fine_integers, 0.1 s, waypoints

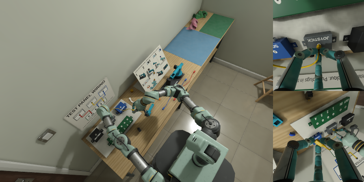R 545 -66 1015, 41 35 -85, 64 55 53, 16, tips 0 -21 147, 13 6 149, -12 6 149. L 718 112 896, 17 -1 -99, -40 91 -8, 7, tips 0 12 146, 8 -5 146, -10 -6 147. Base. Camera 142 212 2069, 41 -34 -85, -75 -65 -10
54548,-6604,101533,11803,25522,7394,1641,0,-2069,14654,1266,606,14878,-1245,616,14877,71773,11184,89632,-6238,29086,-688,671,0,1226,14647,839,-537,14628,-1045,-558,14658,0,0,0

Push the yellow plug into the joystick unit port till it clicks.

54693,-6519,101459,11807,25537,7367,114,0,-2082,14658,828,533,14695,-816,593,14733,71736,11421,88463,-6323,29125,-752,1052,0,1102,14600,1545,-472,15004,-969,-620,14575,58,82,2
